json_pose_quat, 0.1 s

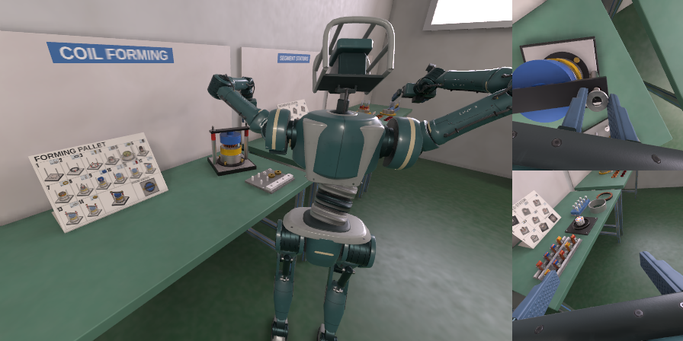R 403 -321 444, 89 0 -47, 1 -100 0, 110. L 489 459 271, 17 5 -98, 31 -95 0, 28. Base. Camera -817 103 599, 88 20 -43, 23 -97 2
{"right": {"position": [0.403, -0.321, 0.444], "rotation": [0.001, -0.856, -0.003, -0.517], "gripper": 0.110}, "left": {"position": [0.489, 0.459, 0.271], "rotation": [0.013, -0.984, -0.156, -0.090], "gripper": 0.028}, "base": [0.000, 0.000, 0.000]}

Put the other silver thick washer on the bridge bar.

{"left": {"position": [0.493, 0.461, 0.264], "rotation": [0.013, -0.984, -0.155, -0.092], "gripper": 0.000}}
